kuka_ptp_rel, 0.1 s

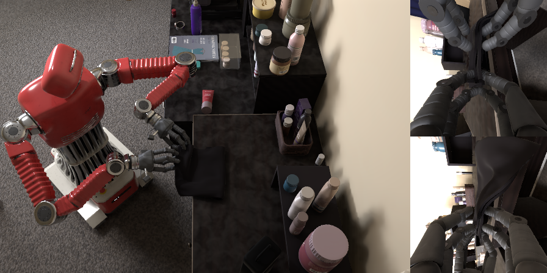R joints 87 18 -60 107 -142 44 31, 653 148 59, 56 80 -19, -11 -16 -98, 18, tips 19 -17 146, 18 17 146, -18 14 145, -18 -16 147. L joints 113 56 -86 139 -157 92 -84, 624 227 48, 94 12 -32, -30 -18 -94, 2, tips 19 7 147, 18 -11 148, -18 -5 147, -18 4 147. Torso joints 137. Camera 1248 -284 1300, -39 40 -83, 72 70 0

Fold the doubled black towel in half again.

R: PTP_REL {A1 -1.04, A2 1.41, A3 0.39, A4 1.11, A5 -0.04, A6 -0.73, A7 -0.30}
R: GRIP(26.5)
R: SET_thumb({thumb_x 0.8, thumb_y -3.7, thumb_z -0.3})
R: SET_index({index_x 0.0, index_y 3.6, index_z 0.1})
R: SET_middle({middle_x 0.0, middle_y 3.2, middle_z 0.0})
R: SET_ring({ring_x 0.0, ring_y -2.2, ring_z -0.3})
L: PTP_REL {A1 0.00, A2 0.37, A3 -0.12, A4 0.13, A5 0.07, A6 -0.42, A7 -0.55}
L: GRIP(0.0)
